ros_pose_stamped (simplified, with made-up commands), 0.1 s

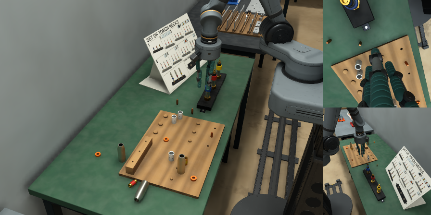R 422 -8 174, 0 -1 -100, -94 -35 0, 29. Base. Camera 165 1161 892, 29 -76 -58, -93 -36 0
pose: {position: {x: 0.4216, y: -0.0078, z: 0.1738}, orientation: {x: 0.821, y: -0.571, z: 0.006, w: 0.005}}
gripper: {position: 0.0293}
base: {forward: 0.0000, left: 0.0000, turn_left: 0.000}

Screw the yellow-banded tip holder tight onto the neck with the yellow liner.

pose: {position: {x: 0.4165, y: 0.0562, z: 0.1574}, orientation: {x: 0.923, y: -0.384, z: -0.001, w: -0.002}}
base: {forward: 0.0000, left: -0.0001, turn_left: 0.000}
